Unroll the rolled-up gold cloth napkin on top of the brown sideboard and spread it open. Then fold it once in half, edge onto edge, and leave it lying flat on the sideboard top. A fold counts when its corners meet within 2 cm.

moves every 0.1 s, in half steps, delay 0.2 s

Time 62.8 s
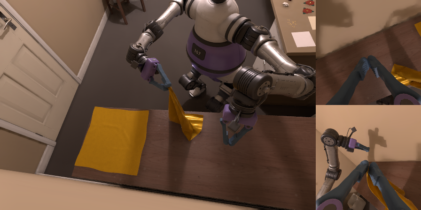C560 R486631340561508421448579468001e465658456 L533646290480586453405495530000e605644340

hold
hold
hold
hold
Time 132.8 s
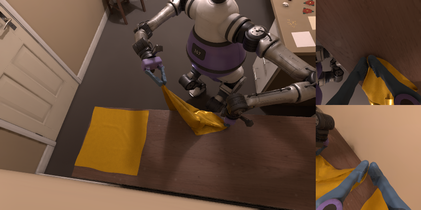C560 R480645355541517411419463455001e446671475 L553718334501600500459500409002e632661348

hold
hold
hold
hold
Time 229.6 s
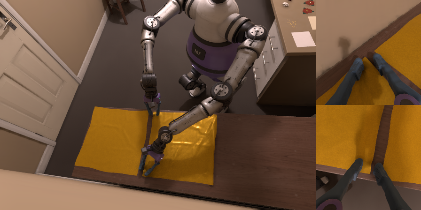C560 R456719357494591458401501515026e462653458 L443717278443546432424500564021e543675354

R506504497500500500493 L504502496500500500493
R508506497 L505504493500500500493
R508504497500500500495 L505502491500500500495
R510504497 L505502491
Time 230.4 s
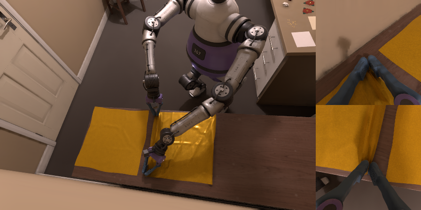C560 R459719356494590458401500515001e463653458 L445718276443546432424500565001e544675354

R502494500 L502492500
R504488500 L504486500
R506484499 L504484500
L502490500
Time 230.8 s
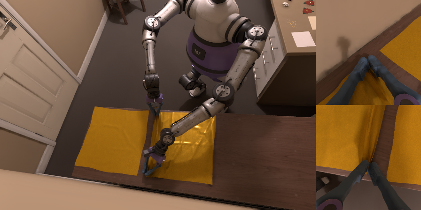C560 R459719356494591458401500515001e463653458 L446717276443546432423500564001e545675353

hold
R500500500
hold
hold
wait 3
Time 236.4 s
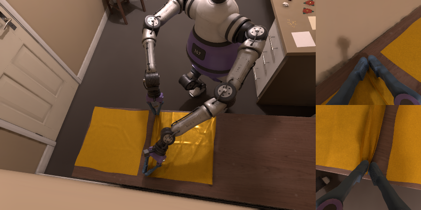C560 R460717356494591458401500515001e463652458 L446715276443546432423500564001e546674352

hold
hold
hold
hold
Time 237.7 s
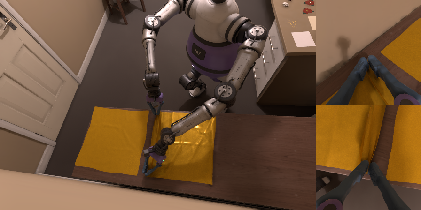C560 R460717356494591458401500515001e463652458 L446715276443546432423500564001e546674352

hold
hold
hold
hold
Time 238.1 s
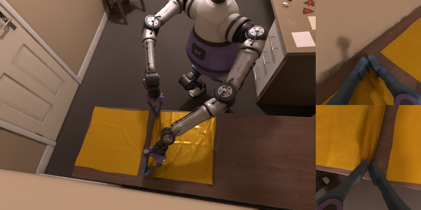C560 R460717356494591458401500515001e463652458 L446715276443546432423500564001e546674352

hold
hold
hold
hold
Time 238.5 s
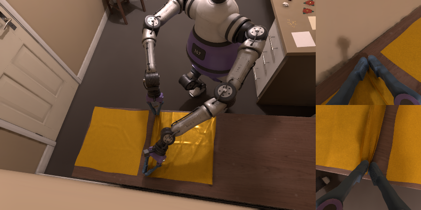C560 R460717356494591458401500515001e463652458 L446715276443546432423500564001e546674352

hold
hold
hold
hold
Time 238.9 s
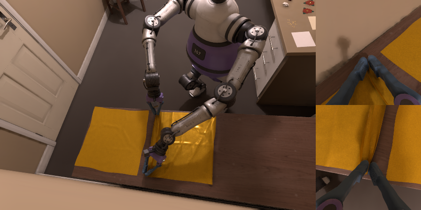C560 R460717356494591458401500515001e463652458 L446715276443546432423500564001e546674352

hold
hold
hold
hold
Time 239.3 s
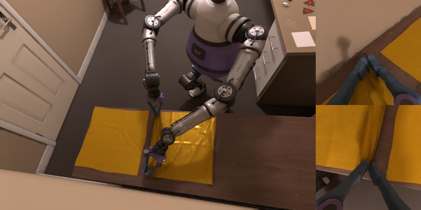C560 R460717356494591458401500515001e463652458 L446715276443546432423500564001e546674352

hold
hold
hold
hold
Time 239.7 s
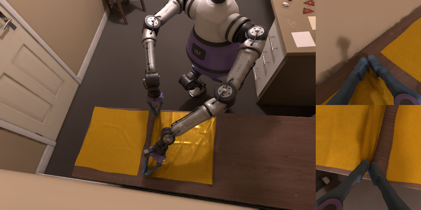C560 R460717356494591458401500515001e463652458 L446715276443546432423500564001e546674352

hold
hold
hold
hold
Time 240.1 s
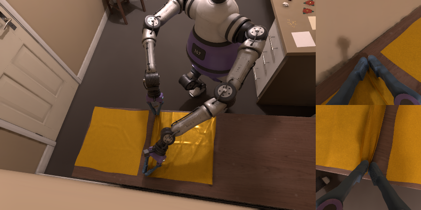C560 R460717356494591458401500515001e463652458 L446715276443546432423500564001e546674352

hold
hold
hold
hold
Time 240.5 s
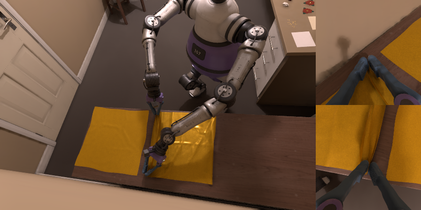C560 R460717356494591458401500515001e463652458 L446715276443546432423500564001e546674352

hold
hold
hold
hold
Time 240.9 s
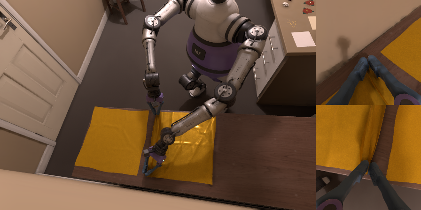C560 R460717356494591458401500515001e463652458 L446715276443546432423500564001e546674352

hold
hold
hold
hold
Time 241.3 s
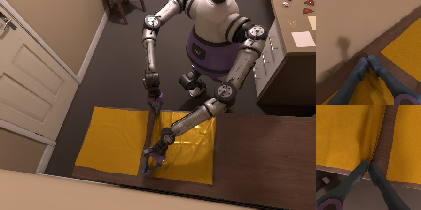C560 R460717356494591458401500515001e463652458 L446715276443546432423500564001e546674352

hold
hold
hold
hold
hold
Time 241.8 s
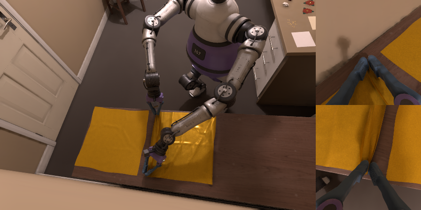C560 R460717356494591458401500515001e463652458 L446715276443546432423500564001e546674352

hold
hold
hold
hold
hold
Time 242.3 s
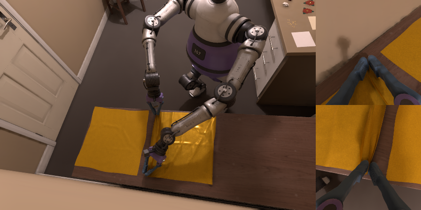C560 R460717356494591458401500515001e463652458 L446715276443546432423500564001e546674352

hold
hold
hold
hold
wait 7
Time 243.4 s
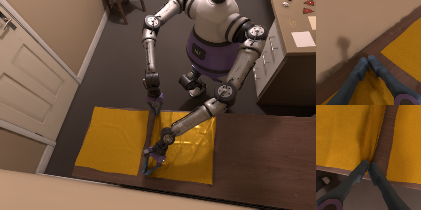C560 R460717356494591458401500515001e463652458 L446715276443546432423500564001e546674352

hold
hold
hold
hold
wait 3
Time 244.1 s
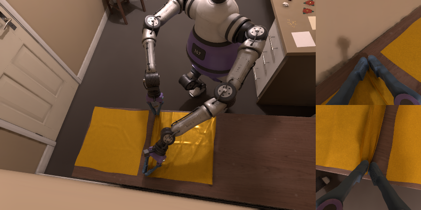C560 R460717356494591458401500515002e463652458 L446715276443546432423500564001e546674352

hold
hold
hold
hold
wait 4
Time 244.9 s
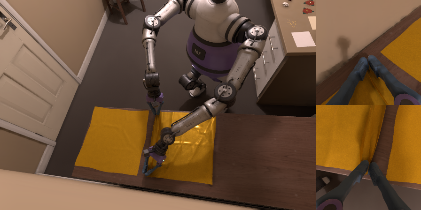C560 R460717356494591458401500515002e463652458 L446715276443546432423500564001e546674352

hold
hold
hold
hold
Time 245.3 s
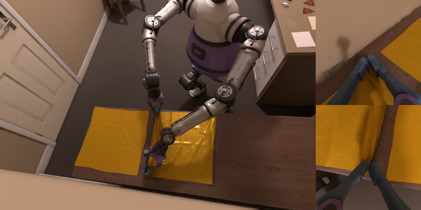C560 R460717356494591458401500515002e463652458 L446715276443546432423500564001e546674352

hold
hold
hold
hold
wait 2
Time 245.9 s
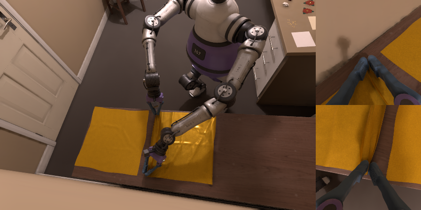C560 R460717356494591458401500515001e463652458 L446715276443546432423500564001e546674352

hold
hold
hold
hold
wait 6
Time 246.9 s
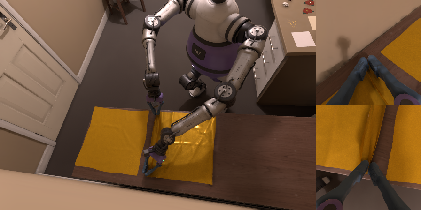C560 R460717356494591458401500515002e463652458 L446715276443546432423500564001e546674352

hold
hold
hold
hold
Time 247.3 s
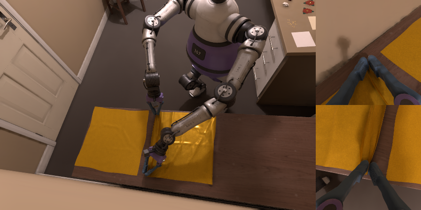C560 R460717356494591458401500515002e463652458 L446715276443546432423500564001e546674352

hold
hold
hold
R498486498496500500500 L502486502
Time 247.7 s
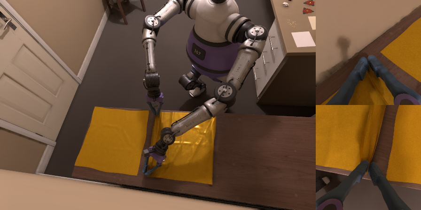C560 R460717356494591458401500515002e463652458 L446715276443546432423500564001e546674352

R497470494492500501500 L503472506
R497454494490498501500e491470513 L503456506502498500500
R500444498490496501500 L504446504504494502500e509464489
R502436500490496501500 L506436499504492502500
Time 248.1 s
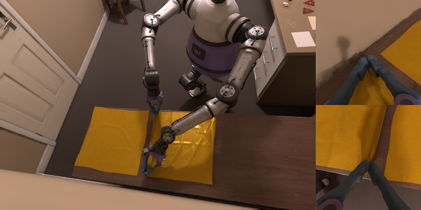C560 R460712355494589454401500514002e462650459 L447711276443547432423500564001e548672350

R504432498488496501500 L506432499506490501500
R506432497488494501500 L508430499506488501500
R510432497488492501500 L510432499506490499500
R512436499490492501500e496468517 L514438497506490499500
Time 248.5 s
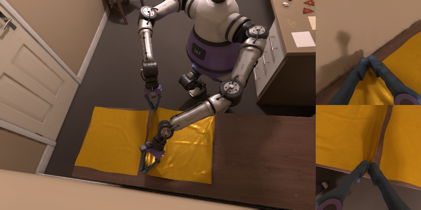C560 R460696355494584446401500510002e459640464 L448694276448549430418497558001e550662348

R516444498490494501500 L518444496506488501500
R524456495490494499500 L522456496506488501500
R530468495492492499500 L528468495506488501500
R532476495494492501500 L532478495506488501500
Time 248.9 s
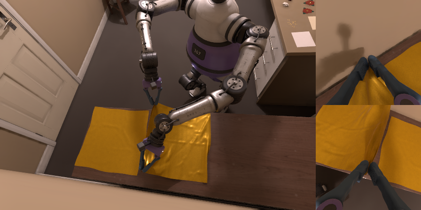C560 R464684354496580440400500506002e458635467 L451683276453552428414494551001e550657348

R532484495494494501500 L533484492504488500500
R530490495494496499500 L530492495504490500500
R524496495496496500500 L524496497506492501500
R514498497498496500500 L514498497
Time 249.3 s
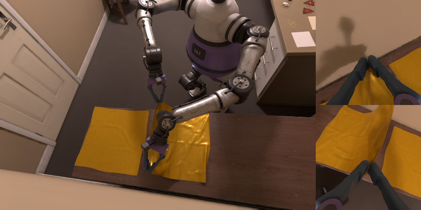C560 R471680353500577436400500501002e458632468 L458678275459554426410492543001e554654346

R506500499 L504500500
hold
hold
hold
